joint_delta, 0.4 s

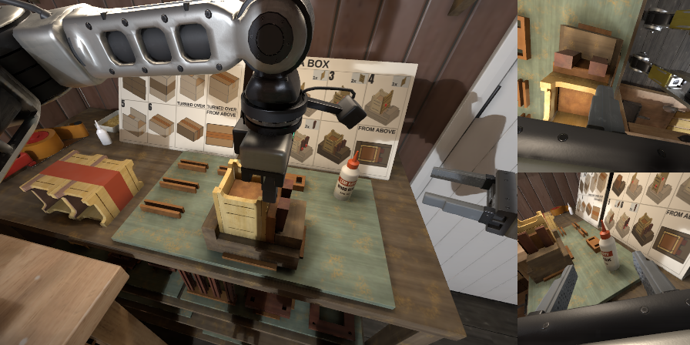R joints 13 40 4 101 108 -69 121, 472 -224 146, 41 89 -21, 91 -42 0, 75. L joints 101 28 -84 115 103 -96 -1, 343 58 187, 1 0 -100, -100 -1 -1, 0. Torso joints 431. Base. Head 14 42. Camera 118 20 432, 72 18 -67, 24 -97 0

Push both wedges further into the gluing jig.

R508500495495498499503500 L476502479506475517499500 T498 B500500500
